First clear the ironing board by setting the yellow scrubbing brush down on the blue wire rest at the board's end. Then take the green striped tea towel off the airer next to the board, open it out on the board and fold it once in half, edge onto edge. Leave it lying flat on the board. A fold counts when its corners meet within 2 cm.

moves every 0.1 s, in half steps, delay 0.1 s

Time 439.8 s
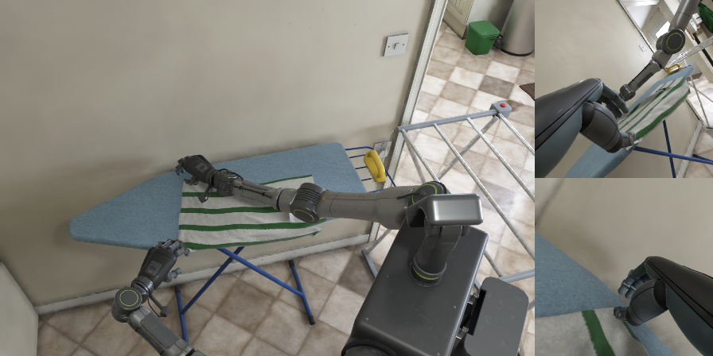C548 R426851572454580539439440551028t516531649i525577649m505576649r485577645l468580630e541804501 L439830460527576559468565431041t518474648i525415649m505415649r485415645l467412630e478820363

R548448489500506500500t501502499
R562448489498506498500t502505499
R582456492497504495500t502505499
R600466496493502493500
R621474499492500489500
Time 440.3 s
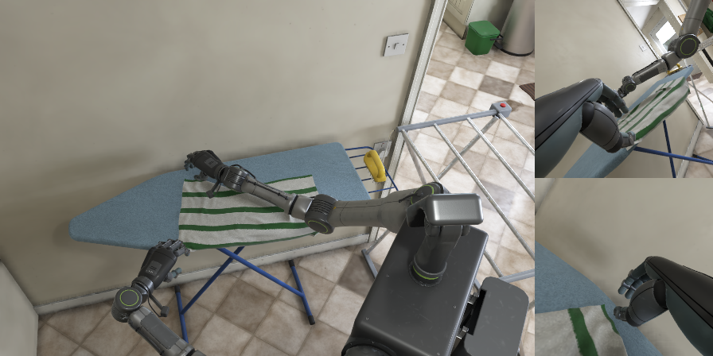C548 R437843570456581539440441554025t517534648i525577649m505576649r485577645l468580630e554817500 L439830460527576559468565431041t518474648i525415649m505415649r485415645l467412630e478820363

R643476503492498489500
R661478503490496488500
R675478505490496488500
R679478506488496486500
R679480508488496486500
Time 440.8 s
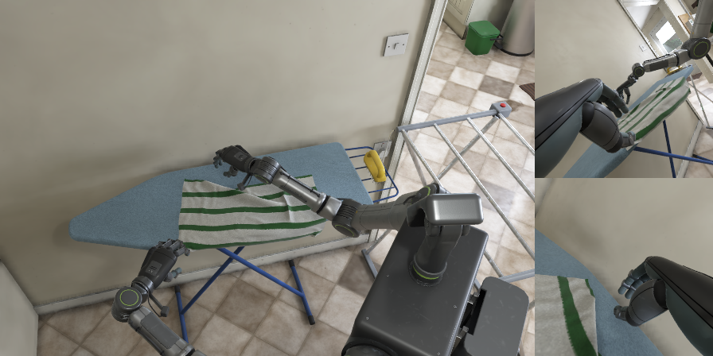C548 R470838571462586533435450557024t517534648i525577649m505576649r485577645l468580630e584831507 L440830461527576559468565431041t518474648i525415649m505415649r485415645l467412630e478820363

R674482509490498486500
R670490512490500488500
R664498514491504491500
R659506519493506493500
R657512521495508495500
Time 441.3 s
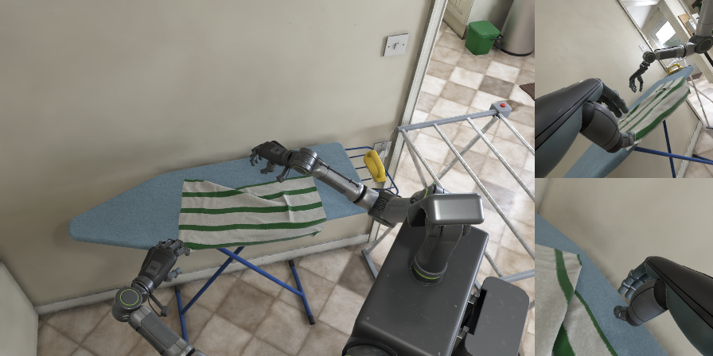C548 R504837573468591528432458560024t517534648i525577649m505576649r485577645l468580630e616829518 L440830461527576559468565431041t518474648i525415649m505415649r485415645l467412630e478819363

R654514524497510495500
R654514524497510495500
R650514524497510495500
R643514521497510495500
R625512518497508495500
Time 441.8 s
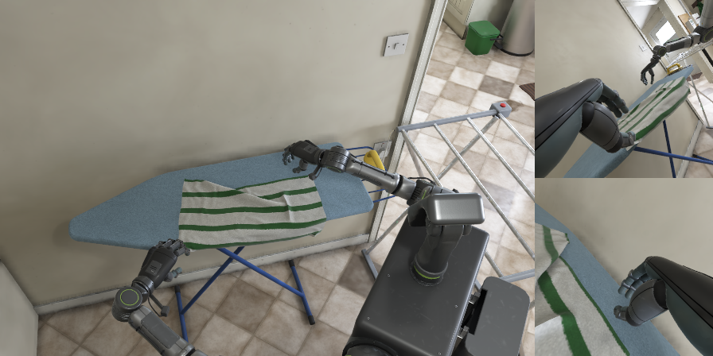C548 R532840578472592528434461565024t517534648i525577649m505576649r485577645l468580630e642821522 L440830461527576559468565431041t518474648i525415649m505415649r485415645l467412630e478819363

R595508512499506496500
R558504506498504498500
hold
hold
hold
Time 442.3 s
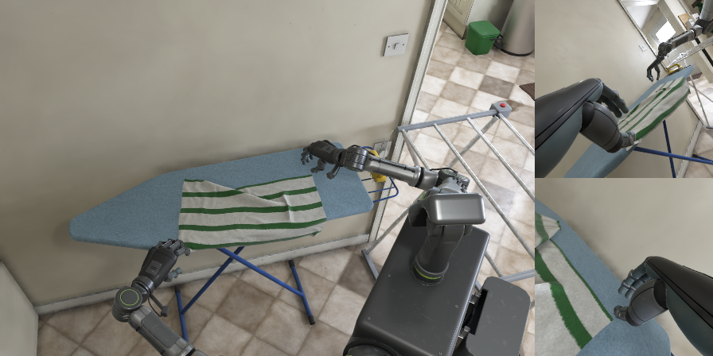C548 R547842580474593527436463567024t517534648i525577649m505576649r485577645l468580630e660810524 L440830461527576559468565431041t518474648i525415649m505415649r485415645l467412630e478819363

hold
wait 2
R500504498
R496514497
R494526499
R492534499
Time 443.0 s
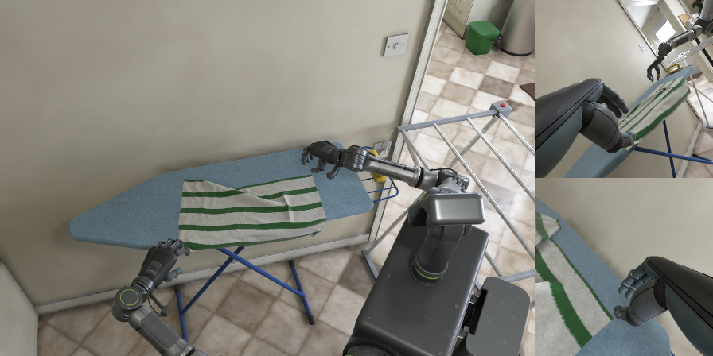C548 R547843580475593527436463567024t517534648i525577649m505576649r485577645l468580630e660811524 L440830461527576559468565431041t518474648i525415649m505415649r485415645l467412630e478819363

R490540499
R490540499
R490536497
R494528497
R496518497
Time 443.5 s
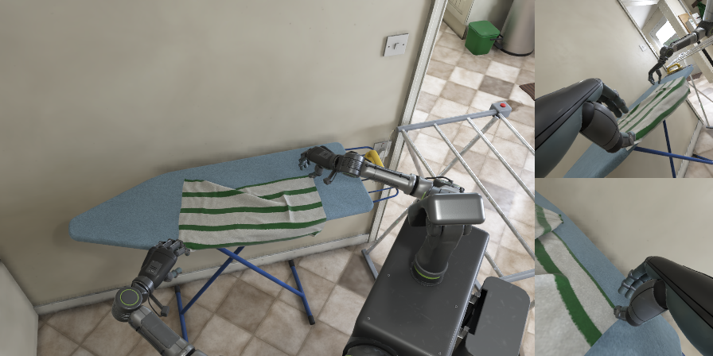C548 R544852580475593527436463567024t517534648i525577649m505576649r485577645l468580630e656819519 L440830461527576559468565431041t518474648i525415649m505415649r485415645l467412630e478819363

R498508498
hold
hold
Rt501499500
hold
R501500504
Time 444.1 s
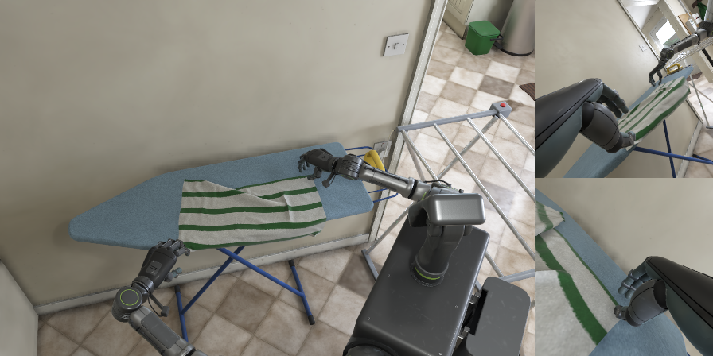C548 R544853580475593527436463567023t517536648i525577649m505576649r485577645l468580630e655820518 L440830461527576559468565431041t518474648i525415649m505415649r485415645l467412630e478819363

R506500517t502499500
R510500532
R513500546t500498500
R516498557
R517498561
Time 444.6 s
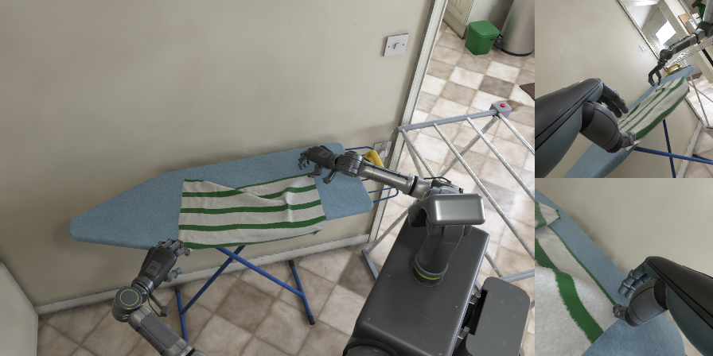C548 R545853585475593527436463567023t520536648i525577649m505576649r485577645l468580630e656818520 L439830461527576559468565431041t518474648i525415649m505415649r485415645l467412630e478819363

R519498565t497498501
R519500565
R521500566
R519500563t497498500
R520500559t496497500
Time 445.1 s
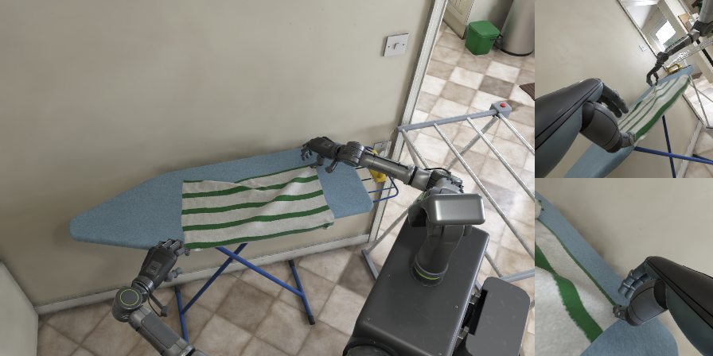C548 R548853600475593527436463567023t519536648i525577649m505576649r485577645l468580630e655811526 L440830461527576559468565431041t518474648i525415649m505415649r485415645l467412630e478819363

R517500553
R513500538
Rt497497501
hold
R504500503t497497501
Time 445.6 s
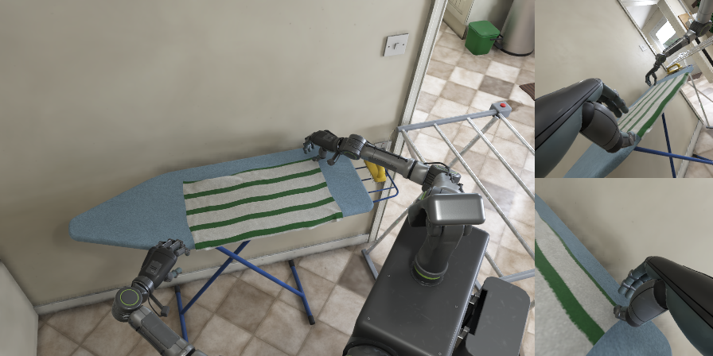C548 R550853607475593527436463567024t518535648i525577649m505576649r485577645l468580630e653809529 L440830461527576559468565431041t518474648i525415649m505415649r485415645l467412630e478819363

hold
hold
Rt496497500
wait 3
R502500498
R502498498t498495500i500501500m500502500r500502500l500502500 Lt500501500i500499500m500499500r500498500l500499500
R503484494502500500500t498490500i500505500m500505500r500506500l500505500 L502500500502498500500t500504500i500495500m500495500r500495500l500495500
R503466490502502500500t498486500i500508500m500509500r500509500l500508500 L503504505502496500500t500508500i500492500m500492500r500492500l500492500
R507444479504502503500t499482500i500510500m500510500r500510500l500510500 L505510507504494499500i500493500m500493500r500493500l500493500
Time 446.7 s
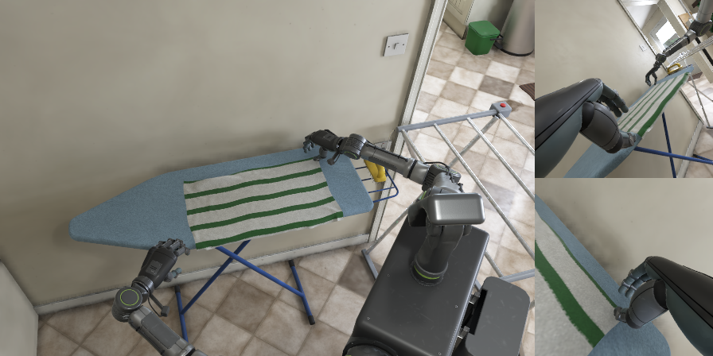C548 R551852607475593527436463568037t516527648i525582649m505582649r485583645l468585630e654808529 L440830461527576559468565431049t518477648i525410649m505410649r485410645l467407630e478820363

R509426469506504503500t501489500i500511500m500511500r500510500l500510500 L507514509504494499500t500505500
R516426444509504505500t502495500i500509500m500508500r500508500l500508500 L506518511507492497500
R522438418513504508500t502500500i500505500 L508520511508492497500
R532456389516506512500 L508522511513490496500
R539468368520506515500t501501500 L510522512513490496500
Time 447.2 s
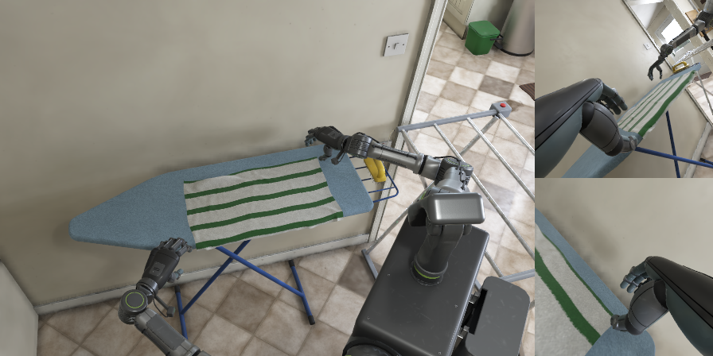C548 R553840598473590533439457567059t517517648i525593649m504593649r485594645l468596630e662802530 L440833464525573563473568432058t517482648i525407649m505407649r485406645l467404630e481822363

R543474355523506520500 L510524512515490496500
R544478349525506522500 L512526512515492496500
R544480347525506524500 L510526512515492496500
R546480347527506524500 L510526512515490496500
R546480349527506526500 L512526512515490496500
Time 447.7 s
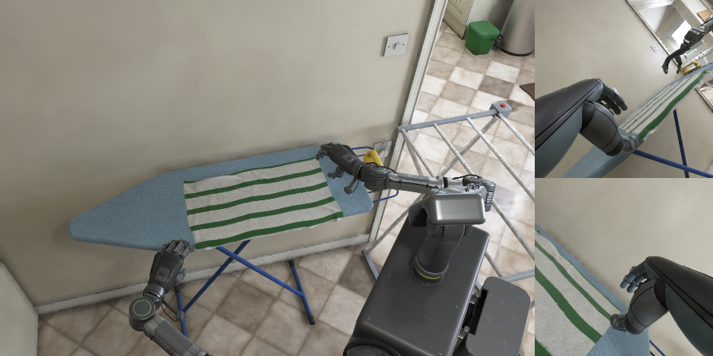C548 R561835571463579549450439561058t518517648i525593649m504593649r485594645l468596630e679807514 L442838467523566572479575438058t517482648i525407649m505407649r485406645l467404630e486826363

R546480351527506526500 L512526512513490496500
R539484370523512522500 L511520510513492496500
R529488395520520515500 L507518507508494497500
R521490414517526510500 L505514507508496497500
R517492426515528508500 L505512507507496497500
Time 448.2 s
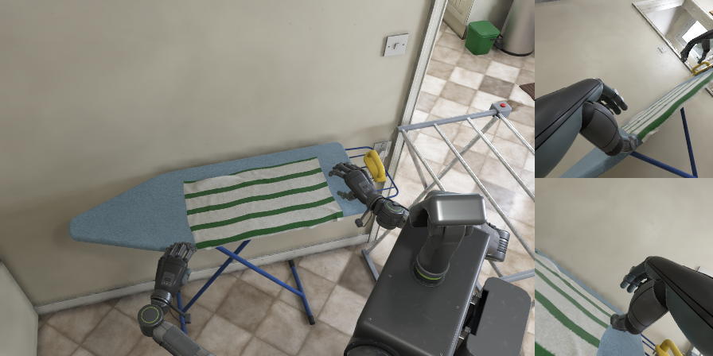C548 R569831546457564564464423553058t518517648i525593649m504593649r485594645l468596630e686826479 L444842470521559578484581443058t517482648i525407649m505407649r485406645l467404630e490830364

R520494418515524508500 L507514507508494497500
R528498403517514510500 L509518509510494497500
R535510400517504510500 L512524514512492498500
R533532412515496510500 L512530518512492498500
R528558433509492505500 L513534524513492496500
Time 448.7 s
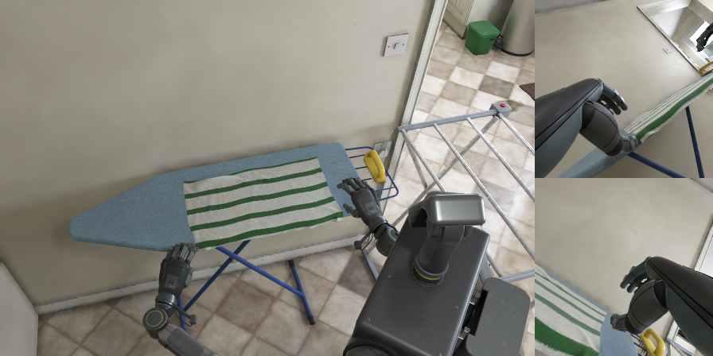C548 R574830529462553576476415547058t518517648i525593649m504593649r485594645l468596630e676839438 L445846472519553583488585448058t517482648i525407649m505407649r485406645l467404630e493831365

R521580454506492503500 L512536528512494498500
R517592466502492500500 L512538532512494498500
R516596472 L512538530512492498500
R516590474500496500500 L512534528510492497500
R516578476504498501500 L511530522508492499500
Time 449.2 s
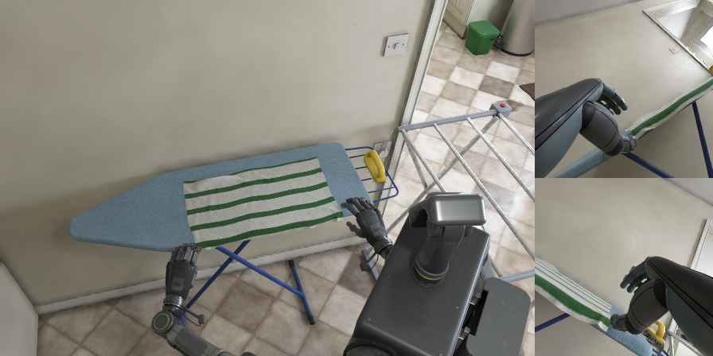C548 R578846521458549576476413543058t518517648i525593649m504593649r485594645l468596630e676835419 L447853479516545588492589456058t517482648i525407649m505407649r485406645l467404630e494830370

R511556481504498501500 L508520515
R506532487
R503514494502498500500 L503504505
L502500500
R500500498
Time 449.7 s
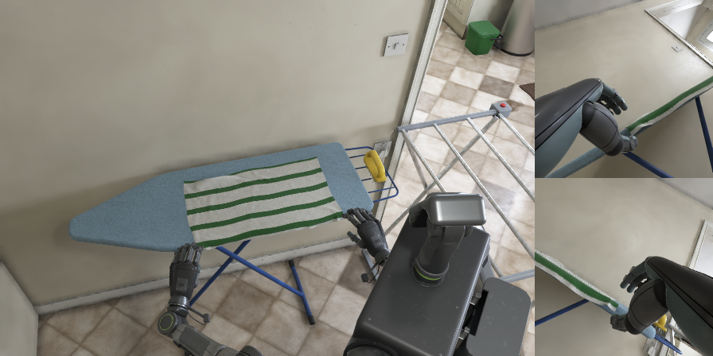C548 R580855518457547577476412540058t518517648i525593649m504593649r485594645l468596630e675835415 L448857482513542590494591458058t517482648i525407649m505407649r485406645l467404630e494828374

R500498498
Rt500502500i500498500m500499500r500498500l500498500 L502498498t500497500i500502500m500502500r500502500l500501500
R495504505502498502500t500505500i500495500m500495500r500495500l499495500 L503502508500496500500t500494500i500505500m500505500r500505500l500504500
R488510514504496503500i500495500r500495500 L505508521498490500500i500505500m500505500r500505500l500504500
R478518525505492505500t500504500i500495500m500495500r500495500l500496500 L509514536494484499500t500499500i500501500m500501500r500505500l500505500
R473522534507492505500t500500501i500499500m501500500 L510518546492480501500t501495500i500503500m500501500
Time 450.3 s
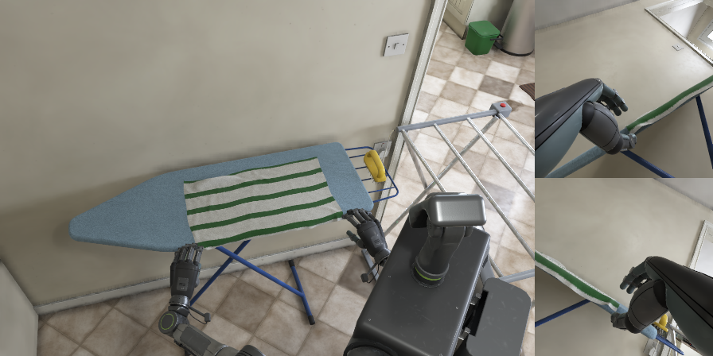C548 R579856519456546577476411540050t518521648i525589649m504589649r485590645l467592630e675835417 L448857483512543590494591458049t518477648i525411649m505411649r485410645l467407630e495828375

R472522538507492505500t500505500i500497500m500499500r500499500 L509518552492478501500t500499500i500502500m500501500r500501500l500501500
R474518541505492505500t500501500i500499500m500499500 L507512551494480501500t500498500l500501500
R478512539t500502500m500499500 L503506549496480501500m500502500
R484504538502498502500m500499500 L502500545496482501500
R489500535 L500498538496486501500
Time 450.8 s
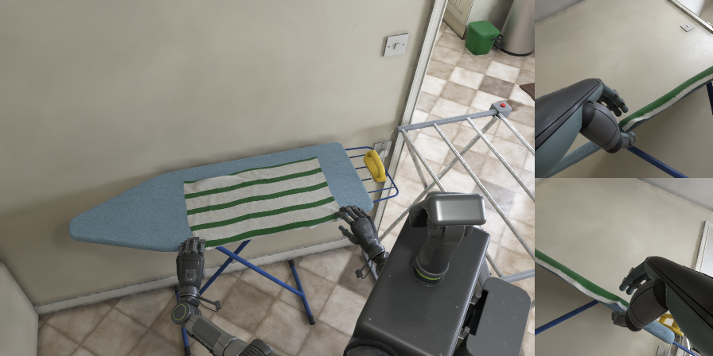C548 R573860528450541576477409535044t518524648i525586649m505587649r485587645l468590630e673840432 L449861494499547588501588453044t518475648i525413649m505413649r485413645l467410630e502829381

R492498527502500500500 L502496531498488500500
R495498518
L501496506
hold
hold
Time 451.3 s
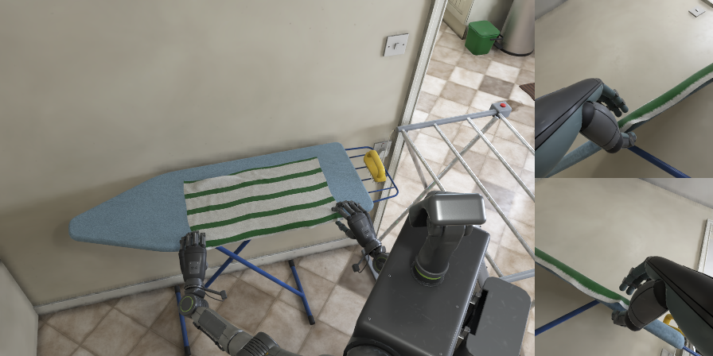C548 R571860532449541576477409534044t518525648i525586649m505587649r485587645l468590630e673841437 L449861499493548587504588452044t518475648i525413649m505413649r485413645l467410630e503828384

hold
R501494496t500502500i500498500m500499500r500498500l500498500 L501494496t500498500i500502500m500502500r500502500l500501500
R501490496t500506500i500495500m500496500r500494500l500495500 L501490496t500495500i500506500m500505500r500505500l500505500
R501488494i500495500m500496500l500495500 L501486494m500505500r500505500
R503490494t500505500i500495500m500496500r500494500l500495500 L501482494t500501500i500506500m500505500r500505500l500505500
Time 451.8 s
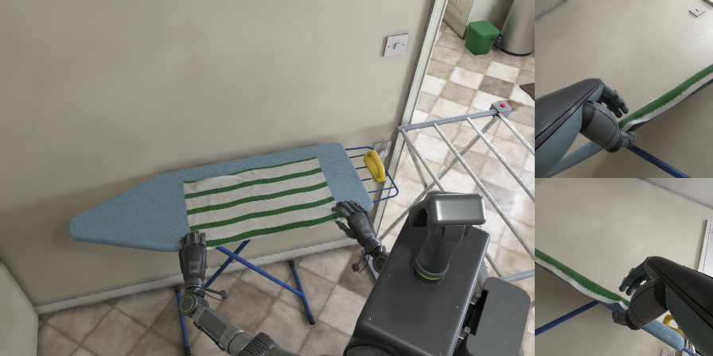C548 R571859532450541576477409534037t518528648i525583649m505584649r485584645l468587630e673841437 L449861499493548587504587452039t518473648i525417649m505417649r485416645l467414630e503828384

R503494492t500505500i500495500m500496500r500494500l500495500 L503484494t500501500i500506500m500505500r500505500l500505500
R503496492t500501499i500495500m500496500r500494500l500495500 L503488492i500506500m500505500r500505500l500505500
R503496490i500495500m500496500r500494500l500495500 L503492490i500506500m500505500r500506500l500505500
R503498490i500495500m500496500r500494500l500495500 L502496488i500506500m500505500r500506500l500505500
R503498490t500499500i500494500m500496500r500494500l500495500 L502496488i500506500m500505500r500506500l500506500
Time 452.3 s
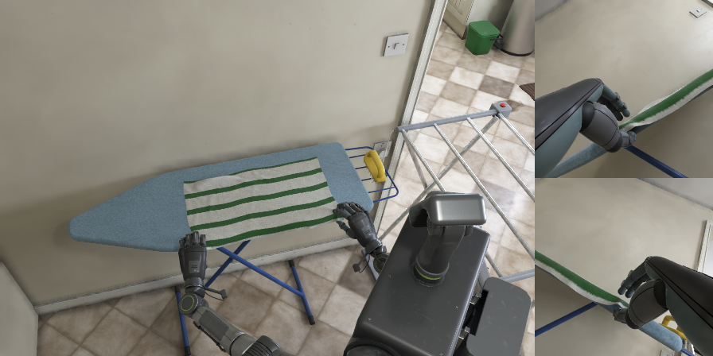C548 R572859531450541576477409534028t518531648i525575649m505578649r485574645l468579630e673840436 L449858498493548587504588452031t518474648i525426650m505425649r485424645l467421630e505830382

R503498490i500494500m500496501r500494500l500495500 L504498488i500506500m500505500r500506500l500506500
R503498490t500499500i500494499m500496500r500494500l500495500 L504496488i500506500m500505500r500506500l501506500
R503498490i500494500m500495500r500494500l500495500 L504496486i500506500m500505500r500506500l501506500
R503498490i500495500m500494500r500494500l500495500 L504498486i500507500m500505500r500506500l500506500
R503498490i500495500m500495500l500495500 L504498488i500507500m500505500r500506500l500505500
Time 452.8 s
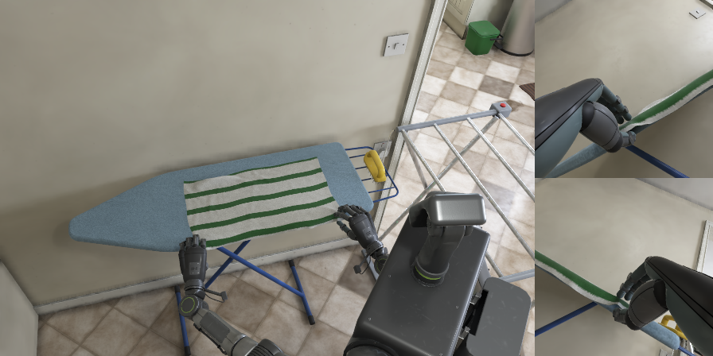C548 R572859530450541576477409534021t518530648i525566649m505571649r485565645l468571630e674840434 L449858496493548587504588452022t518474648i525435650m505433649r485434645l467431630e506832381

Ri500495500m500495500l500495500 L501498490i500507498m500505500r500506500l500506500
R503498494i500497500m500495500l500495500 Lm500505500r500506500l500506500
Ri500496500m500495500r500498500l500495500 Lm500506500l500505500
Ri500496499m500494500r500496500l500495500 Lt500496500i500500501m500505499
Rm500494499l500496500 Lt501487499i500501500m500504498
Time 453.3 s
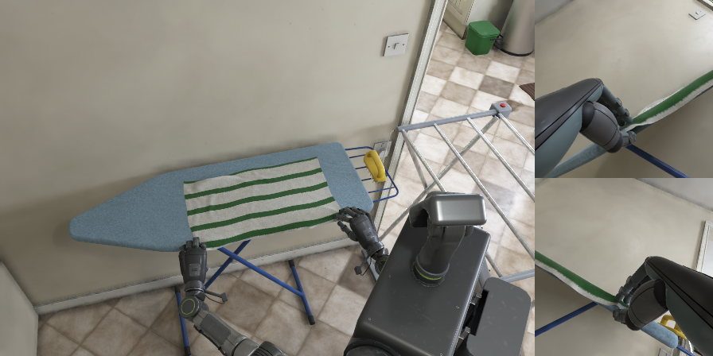C548 R573859529450541576477409534015t518529648i525560650m505564650r485561645l467563630e674840433 L449858495493548587504588452016t518474648i525443648m505437651r485442645l467440630e507833379

Rt500504501i500499500m500498499 Lt501481497i499506498m500506497
Rt500511499i500497499m500496498 Lt501479495i499510496m501509496
Rt501517497i499493497m500494497 Lt501485496m501509496
Rt500510498i500496498r500498499 Lm501509496
Ri500498499m501494498 L501502496
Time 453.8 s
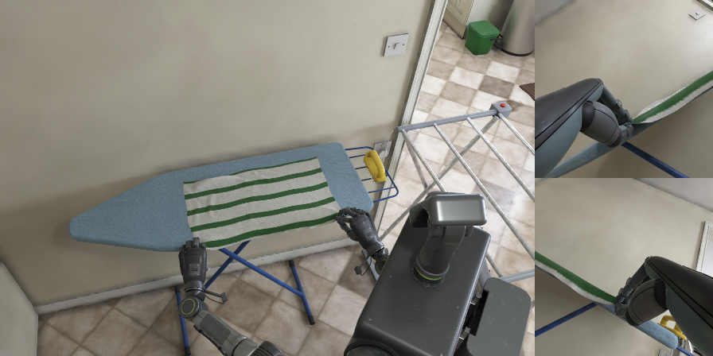C548 R573858529450540576477409533001t518540647i525555648m504562650r485558645l468560630e674840433 L449858495493548588504588452000t518457646i526443649m505439650r485443645l467440630e507833379

Rt500505499i500497499 Lt501489497
Rt500502499i499497499 Lm500508497
Rt501502500
Lt502490497
hold
Rt501503499
Lt503490497
hold
hold
Ri500498499
Lt503490497
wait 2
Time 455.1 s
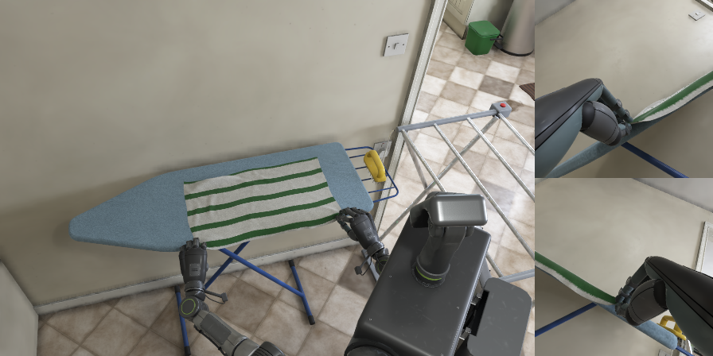C548 R573858529450540576478408533000t518540647i525556648m505561650r485557645l468560630e674840433 L450858495493548588504588452000t516455646i526443649m504440651r485443645l467440630e507833379

Lt503490497
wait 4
R500500500498500500500 L499502496498500500500
R502490498494500497500 L501492494496500499500
R502478498491500495500 L504480488492502499500
R503460494489498492500t501504499i500497499m500495498 L507462483488502498500
R505446491489498492500t501506499i500496499 L510448475488504498500
R508442487487496492500 L513442467486504500500
